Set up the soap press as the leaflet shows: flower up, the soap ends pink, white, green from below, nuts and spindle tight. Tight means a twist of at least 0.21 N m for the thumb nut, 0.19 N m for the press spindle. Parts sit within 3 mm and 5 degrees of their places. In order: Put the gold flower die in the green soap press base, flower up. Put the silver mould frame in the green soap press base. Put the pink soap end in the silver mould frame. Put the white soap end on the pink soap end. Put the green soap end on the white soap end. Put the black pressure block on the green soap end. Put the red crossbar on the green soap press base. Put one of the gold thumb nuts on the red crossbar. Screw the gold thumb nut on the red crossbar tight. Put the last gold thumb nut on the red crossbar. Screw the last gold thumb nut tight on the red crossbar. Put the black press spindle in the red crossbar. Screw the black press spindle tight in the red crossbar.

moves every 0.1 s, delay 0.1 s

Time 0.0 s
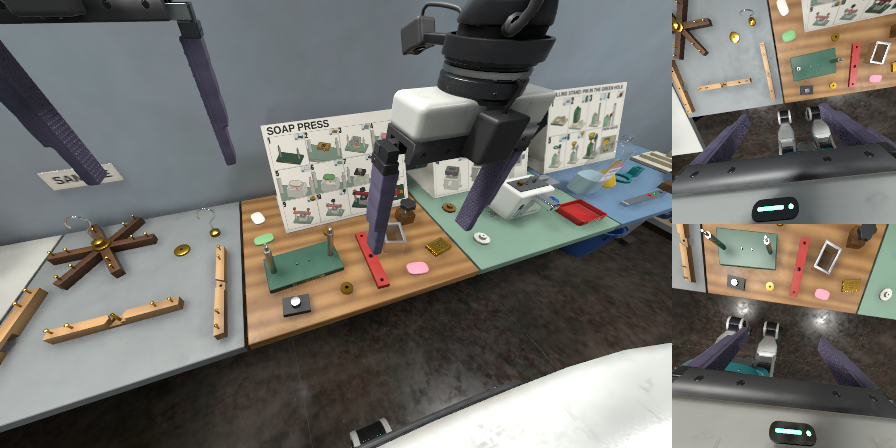C545 R529561304501600500595499532128e599484279 L452538308500600501596500529128e403499257

hold
B500500498
B500500492
B500500484
B500500476
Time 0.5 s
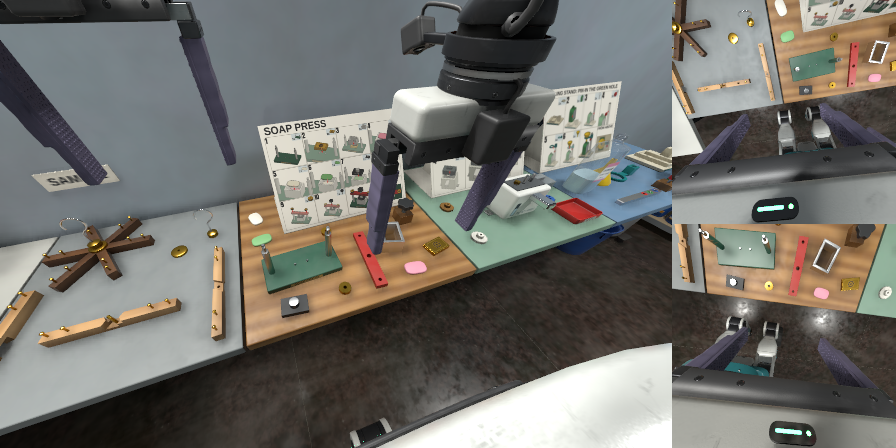C545 R529561304501600500595499532128e599484279 L452538308500600501596500529128e403499257

B500500468
R501500500 L501500500 B500500461
B500500455
B500500448
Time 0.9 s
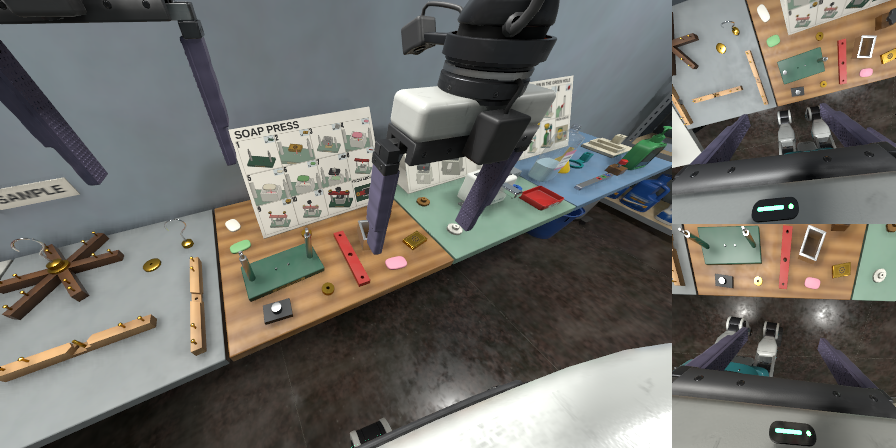C545 R529561304501600500595499532128e600484279 L452538308500600501596500529128e403499257

B500500442
B500500437
L501500501 B500500432
B500500428
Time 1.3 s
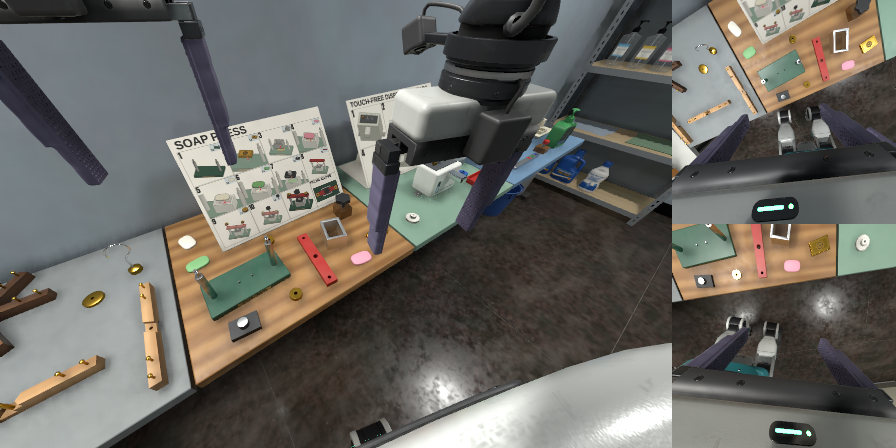C545 R529561304501600500595499532128e600484279 L453538309500600501596500529128e404499257

B500500424
B500500422
R501500499 B500500420
B500500419
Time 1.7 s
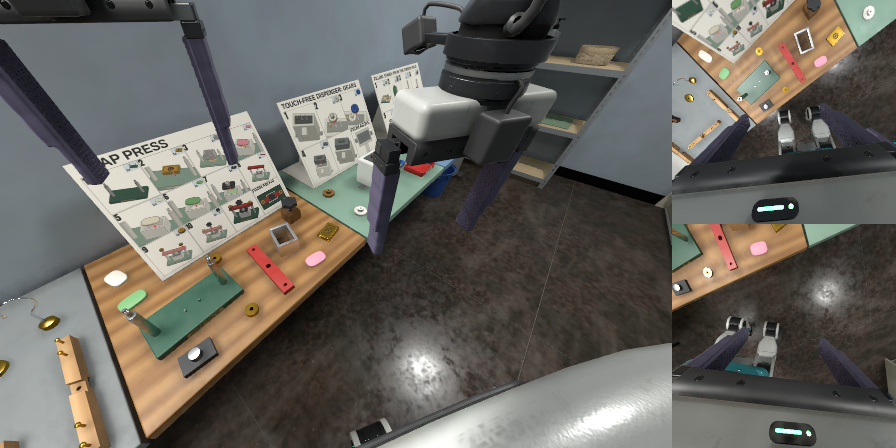C545 R529561304501600500595500532128e600485279 L453538309500600500596500529128e404499257

B500500419
B500500419
B500500420
B500500422
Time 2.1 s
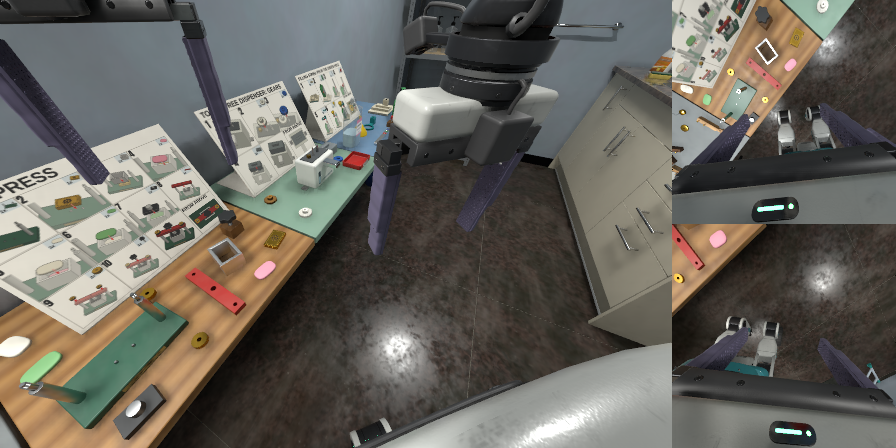C545 R529561304501600500595500532128e600485279 L453538309500600500596500529128e404499257

B500500426
B500500429
B500500433
B500500438
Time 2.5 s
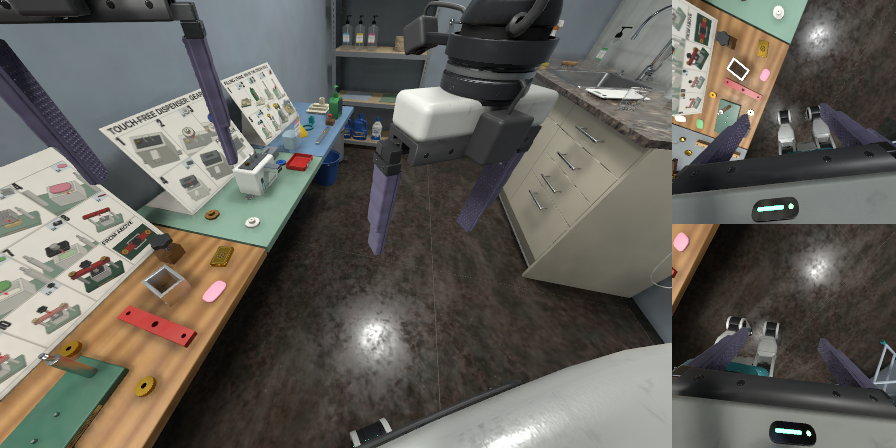C545 R529561304500600500595500532128e600485279 L453538309500600500596500529128e404499257

B500500444
R499500500 B500500449
L499500499 B500500456
B500500463
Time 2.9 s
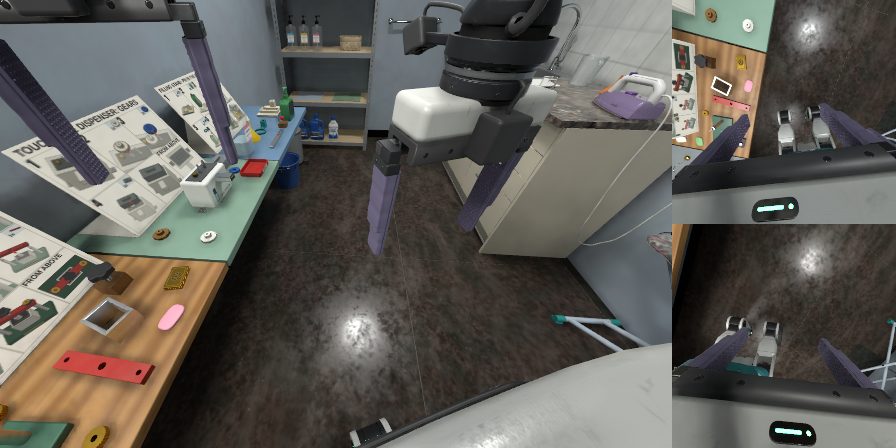C545 R529561304501600500595500532128e600484279 L452538309500600500596500529128e403499257

B500500470
B500500478
B500500486
R499500501 L499500500 B500500494
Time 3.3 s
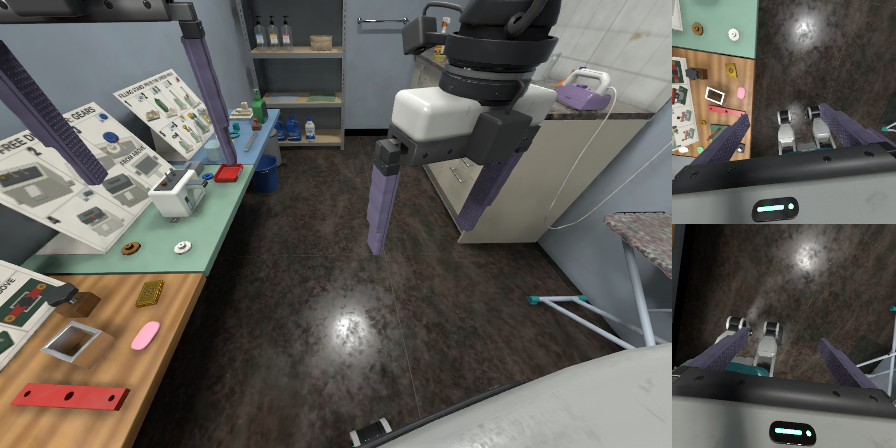C545 R529561304501600500595499532128e600484279 L452538308500600501596500529128e403499257

B505500499
R499500500 L499500500 B516500500
B530500500
B542500499
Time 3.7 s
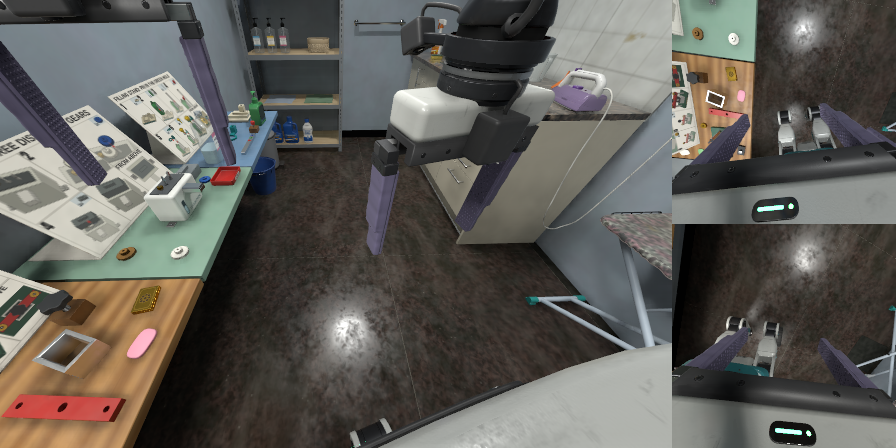C545 R529561304501600500595499532128e599484280 L452538309500600501596500529128e403499257

B551500499
B557500499
B560500500
B561500500
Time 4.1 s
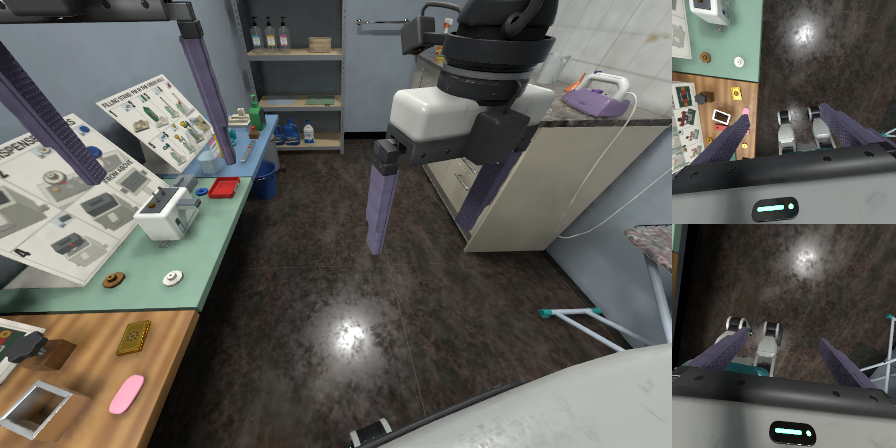C545 R529561304501600500595499532128e599484279 L452538308500600501596500529128e403499257

B558500499
B552500499
B543500499
B533500500
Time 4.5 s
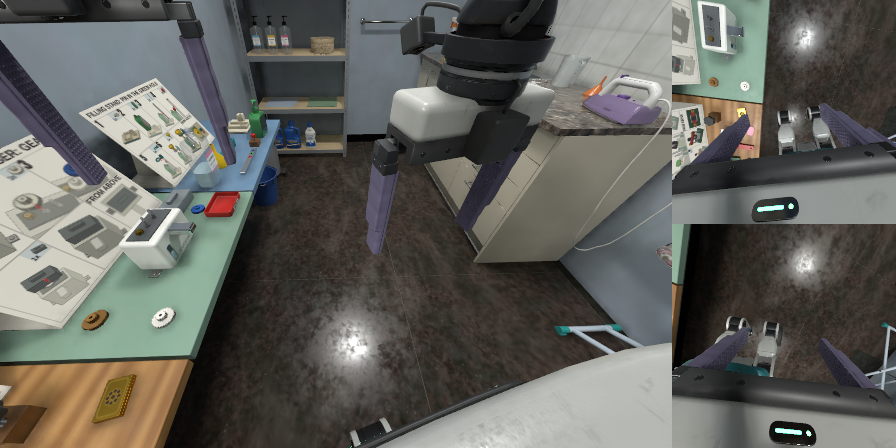C545 R529561304501600500595499532128e599484279 L452538308500600500596500529128e403499256

B521500500
B508500501
B500500505
B499500513
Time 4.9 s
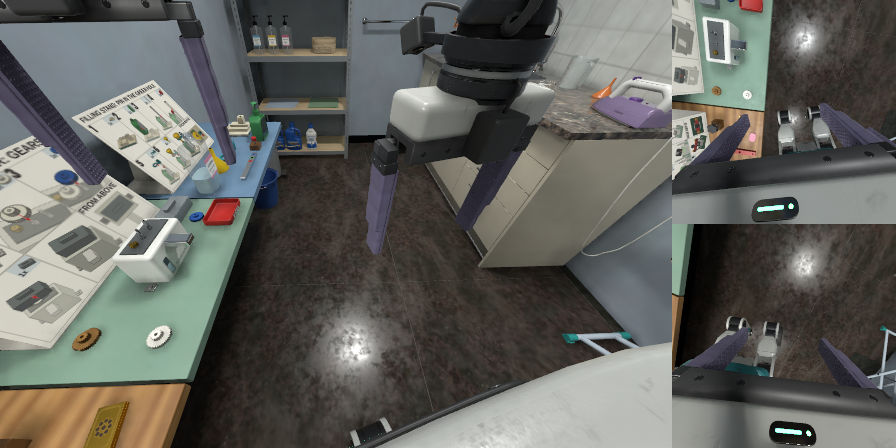C545 R529561304501600500595499532128e599484279 L452538308500600500596500529128e403499257

B500500523
B501500533
L499500500 B501500542
L499500499 B500500550
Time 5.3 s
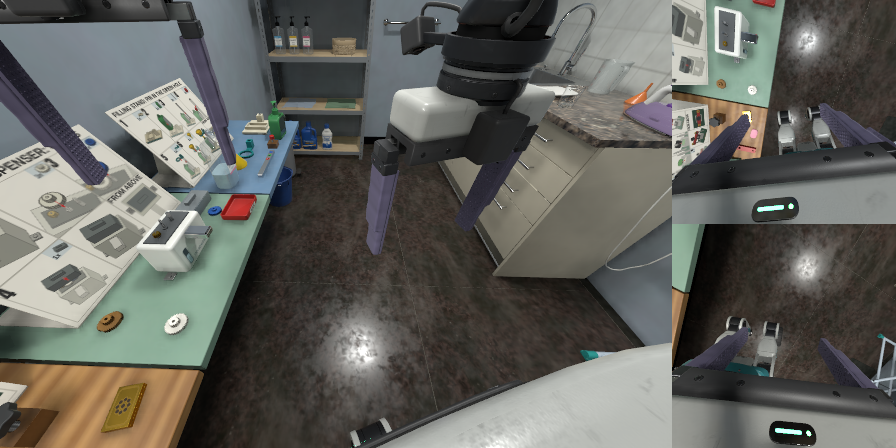C545 R529561304501600500595499532128e599484279 L452538308500600501596500529128e403499257

R499500500 B500500557
B500500563
B500500568
B500500573
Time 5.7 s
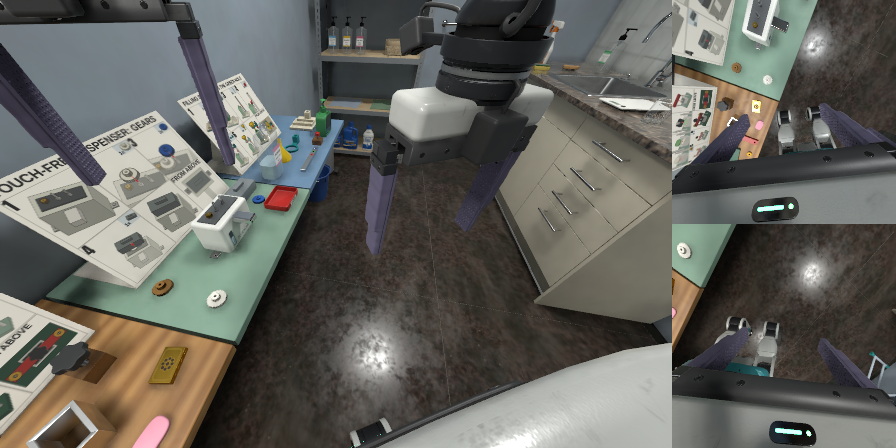C545 R529561304501600500595499532128e599484279 L452538308500600501596500530128e403499257

L500499499 B500500576
B500500578
B500500579
B500500579
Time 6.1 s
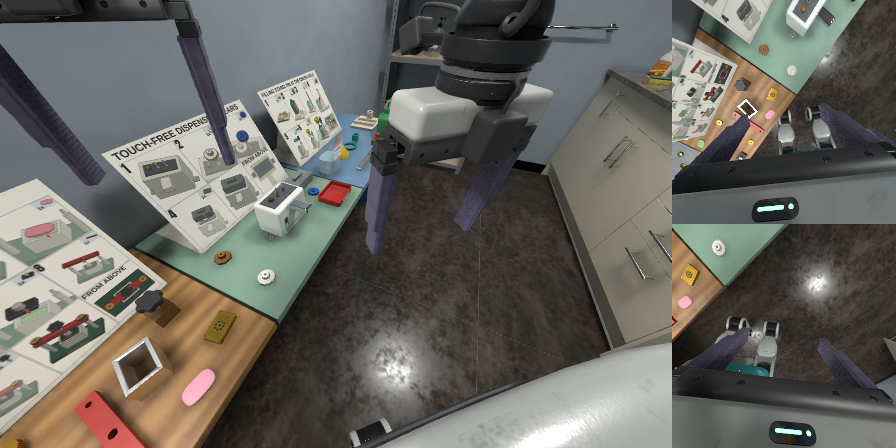C545 R529561304501600500595499532128e599484279 L452538308500600501596500529128e403499257

B500500577
B500500574
L500500500 B500500570
B500500565
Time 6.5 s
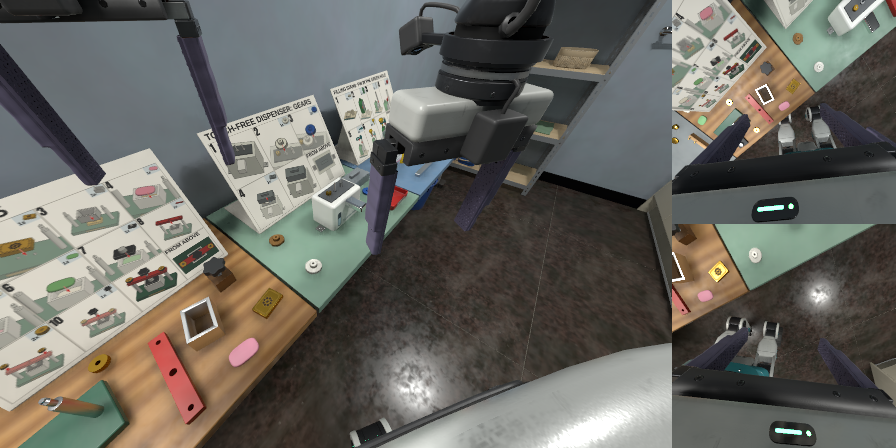C545 R529561304501600500595499532128e599484279 L452538308500600501596500529128e403499257

B500500559
B500500552
B500500545
B500500536
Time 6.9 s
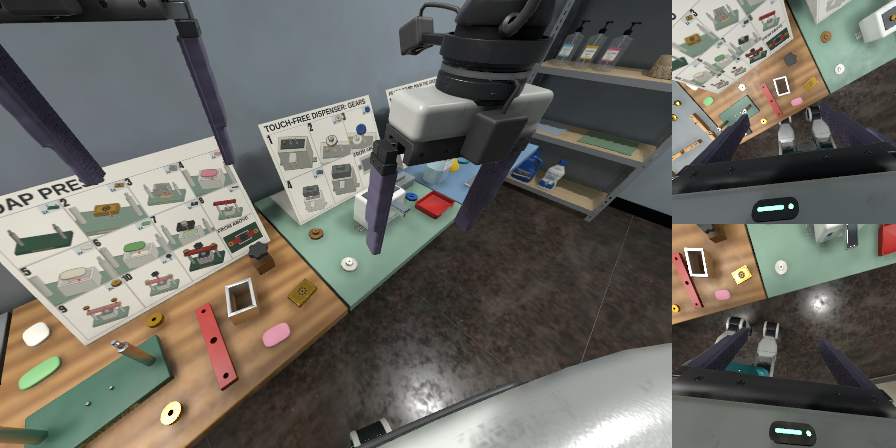C545 R529561304501600500595499532128e599484279 L452538308500600501596500529128e403499257

B500500527
R501500500 L501500500 B500500517
L502500501 B500500508
R501500500
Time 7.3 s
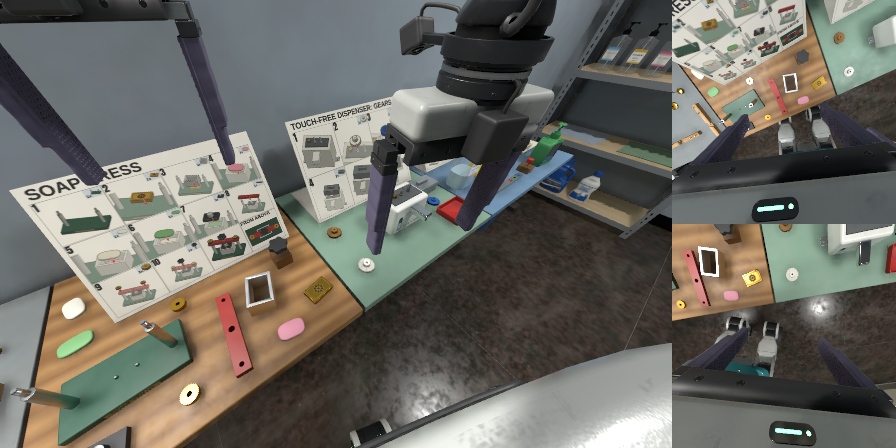C545 R529561304501600500595499532128e599484279 L452538308500600501596500529128e403499257

hold
hold
hold
R507501502 L504508501e500498499
R515501505500501500500 L509519502500501500500e501498499
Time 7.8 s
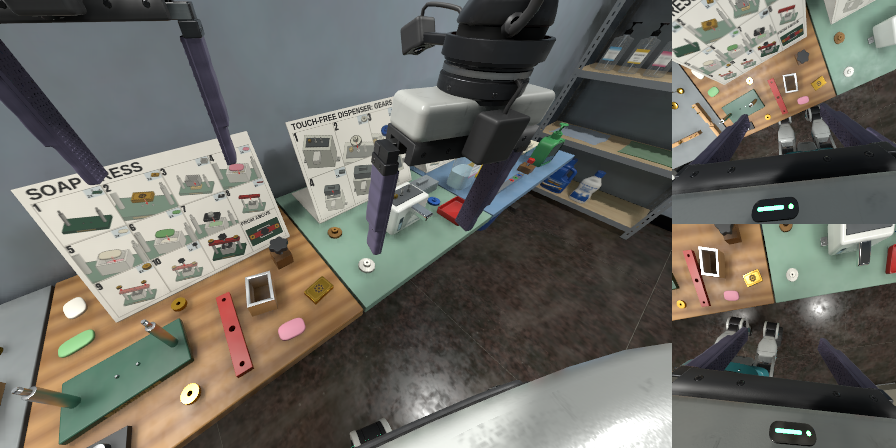C545 R529561304501600500595499532128e600485279 L453539309500600501596500529128e403499257

R524503509500504500500 L516530504500505500500e502504505
R532504513500509500500 L522539506500510500460e504512512
R538504515500513500500 L524545508500515500460
R540504514500516499500 L524547508500519500460
